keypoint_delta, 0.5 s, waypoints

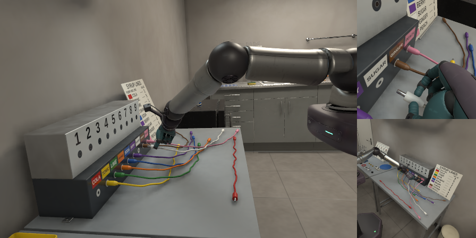R -121 351 1066, -43 90 2, 6 0 100, 4, tips 19 31 108, 18 56 110, 7 45 63, -10 43 56, -22 42 51. Base. Camera 416, -1 21 98, 100 7 0

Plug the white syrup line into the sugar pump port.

R474522503500500509501500500t499505495i503488491r500500500l500501499 B500500500
